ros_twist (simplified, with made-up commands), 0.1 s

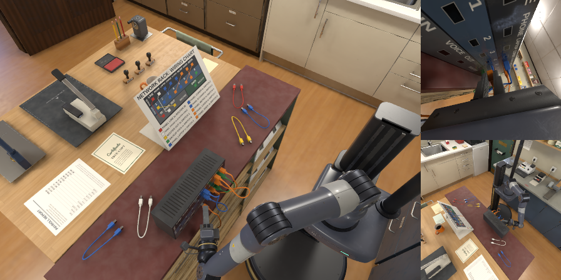R 338 -411 946, -78 -62 -1, 0 0 100, 13. Base. Camera 673 -162 2005, -48 -33 -82, -57 82 0

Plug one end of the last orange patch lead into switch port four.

twist: {linear: {x: 0.000, y: 0.000, z: 0.000}, angular: {x: 0.00, y: 0.00, z: 0.00}}
gripper: {position: 0.000}
cmd_vel: {linear: {x: 0.000, y: 0.000}, angular: {z: 0.00}}
